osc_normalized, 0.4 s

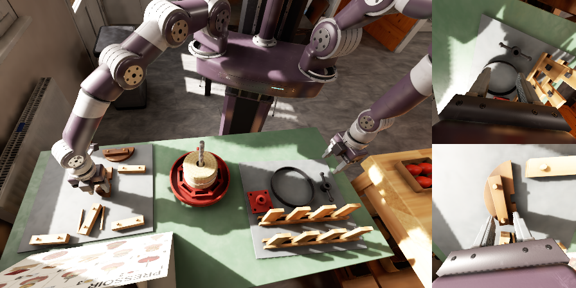R 509 -455 41, 0 -1 -100, -41 91 0, 40. L 256 329 162, 0 0 -100, 88 48 0, 56. Base. Camera 744 -41 760, -60 -6 -80, -22 97 9

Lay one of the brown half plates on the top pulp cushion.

[0.001, 0.000, -0.016, 0.002, 0.004, 0.000, 1.00, 0.000, 0.000, 0.000, 0.000, 0.000, 0.000, -0.19, 0.000, 0.000, 0.000]
